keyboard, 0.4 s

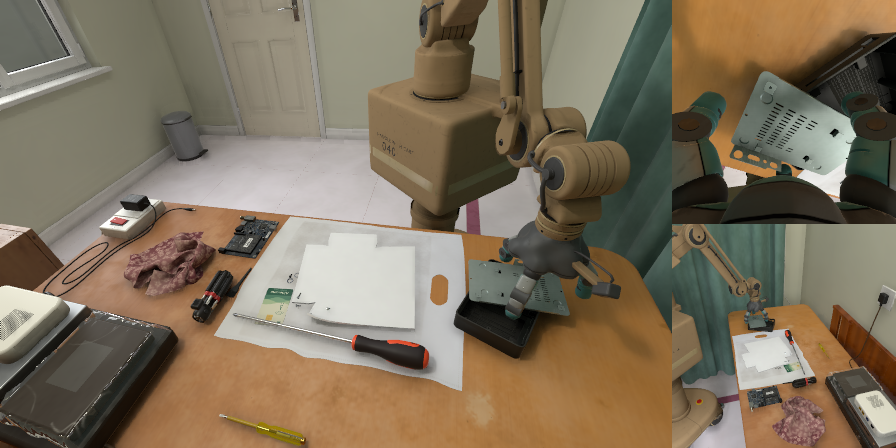R 295 458 372, 0 100 0, -96 0 29, 125, tips 0 -73 120, 63 36 120, -63 36 120. Camera 508, -6 62 78, 100 10 0

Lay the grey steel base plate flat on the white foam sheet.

> f3 w1
